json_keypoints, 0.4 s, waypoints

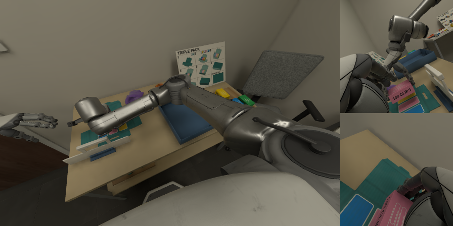R 584 173 74, 0 0 -100, 99 11 0, 89, tips 10 -1 134, 25 104 137, 6 104 136, -11 104 131. L 546 401 151, -12 -50 -86, -10 86 -49, 104, tips 9 10 133, 25 -112 135, 6 -112 136, -11 -113 131. Base. Camera 127 -24 588, 59 -23 -78, -36 -93 0
{"right": {"points": [584.5, 172.8, 194.5, 530.5, 167.0, 74.5, 638.5, 178.8, 74.5], "thumb": [10.2, -0.5, 134.2], "index": [25.2, 104.5, 136.6], "middle": [6.3, 104.3, 135.6], "ring": [-11.0, 104.1, 131.2]}, "left": {"points": [561.1, 460.9, 254.1, 540.4, 454.2, 120.9, 552.6, 347.2, 181.9], "thumb": [8.7, 10.2, 132.9], "index": [24.9, -112.4, 134.9], "middle": [6.4, -112.3, 135.8], "ring": [-11.4, -113.2, 131.3]}, "base": [0.0, 0.0, 0.000]}

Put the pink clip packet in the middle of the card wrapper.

{"right": {"points": [584.2, 174.2, 181.0, 537.3, 169.0, 61.0, 631.2, 179.3, 61.0], "thumb": [7.2, 30.4, 133.2], "index": [24.0, 88.8, 138.6], "middle": [6.3, 97.2, 135.7], "ring": [-10.9, 98.1, 132.2]}, "left": {"points": [561.0, 461.3, 254.0, 540.4, 454.7, 120.8, 552.6, 347.7, 181.7], "thumb": [9.3, 9.7, 133.5], "index": [24.9, -112.5, 134.8], "middle": [6.4, -112.0, 135.1]}, "base": [0.1, 0.4, 0.000]}
